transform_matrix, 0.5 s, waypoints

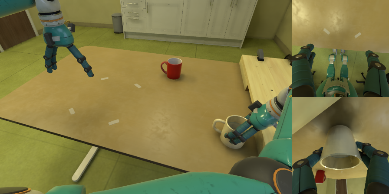R 547 -579 781, 20 37 -91, -88 47 0, 71, tips 0 -45 145, 12 43 146, -12 42 146. L 507 -9 960, 0 0 -100, 0 -100 0, 126, tips 0 75 145, 12 -74 147, -12 -74 147. Camera 105 -394 1239, 74 23 -63, 27 -96 -2
right matrix: -0.428 -0.882 0.196 0.547 -0.800 0.471 0.372 -0.579 -0.420 0.003 -0.908 0.781; gripper: 0.071; thumb: 0.000 -0.045 0.145; index: 0.012 0.043 0.146; middle: -0.012 0.042 0.146
left matrix: 1.000 0.002 0.000 0.507 0.002 -1.000 0.000 -0.009 0.000 0.000 -1.000 0.960; gripper: 0.126; thumb: 0.000 0.075 0.145; index: 0.012 -0.074 0.147; middle: -0.012 -0.074 0.147

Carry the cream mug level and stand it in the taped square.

right matrix: -0.426 -0.883 0.199 0.547 -0.800 0.470 0.372 -0.580 -0.422 -0.001 -0.907 0.822; gripper: 0.056; thumb: 0.000 -0.009 0.137; index: 0.012 0.011 0.139; middle: -0.012 0.011 0.139
